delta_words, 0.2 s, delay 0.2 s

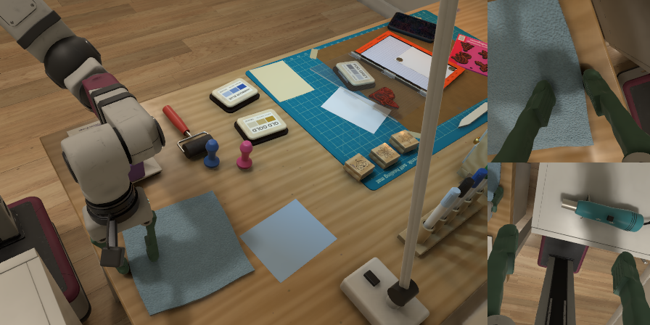R -277 314 160, 0 100 0, -82 0 -57, 100. L -121 578 302, 15 98 -11, -90 9 -44, 32. Camera 1357, 7 75 66, 100 -9 0

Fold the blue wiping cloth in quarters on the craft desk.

R right 0 L right 5 down 7 away 3 tipaway 0 close 10
